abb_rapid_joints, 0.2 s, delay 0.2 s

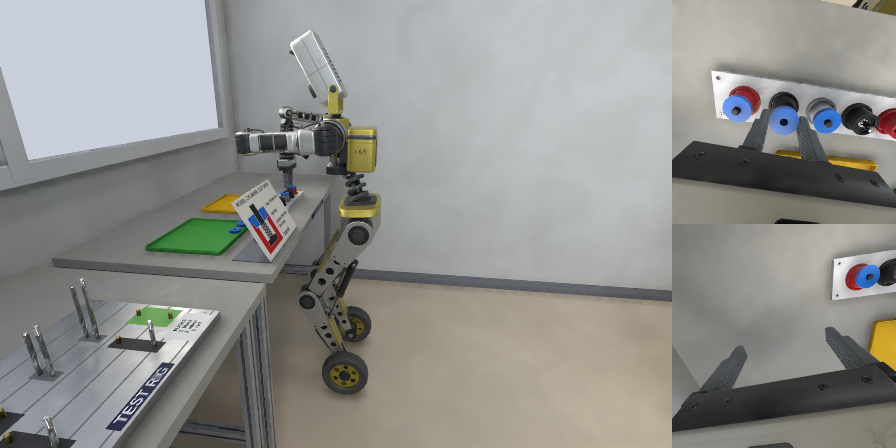R joints 102 82 -89 122 -81 101 -145, 336 -348 172, 0 0 -100, -9 100 0, 110. L joints 86 -6 -93 102 -94 88 -77, 275 -109 74, 0 0 -100, 9 100 0, 38. Torso joints 379. Base. Camera -151 1414 449, 12 -93 -34, -99 -13 0
T_ROB_R: MoveAbsJ [101.9,82.5,-88.6,121.7,-81.4,100.5,-144.9], vmax, fine, tool0;
T_ROB_R: g_MoveTo 110.0;
T_ROB_L: MoveAbsJ [86.4,-5.9,-93.0,101.6,-94.0,88.1,-77.4], vmax, fine, tool0;
T_ROB_L: g_MoveTo 37.7;
Set_torso [379.4];
Set_base [0.0,0.0,0.0];

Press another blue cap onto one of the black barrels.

T_ROB_L: MoveAbsJ [85.9,-5.9,-93.6,101.5,-94.5,87.7,-77.4], vmax, fine, tool0;
T_ROB_L: g_MoveTo 0.0;
